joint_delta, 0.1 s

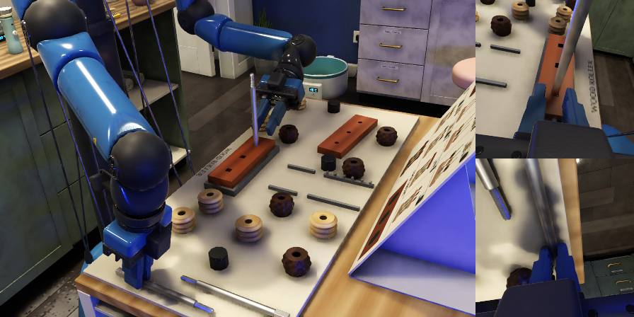R joints 12 44 32 -6 -89 -26, 596 -348 25, -23 -6 -97, 25 -97 0, 9. L joints 9 -3 91 63 -82 -89, 465 74 69, 24 -86 -45, -96 -28 0, 24. Torso joints 780. Base. Camera 1149 -620 559, -64 58 -50, 70 71 -7

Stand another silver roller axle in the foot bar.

R500501498500501500491 L519497537469497550500
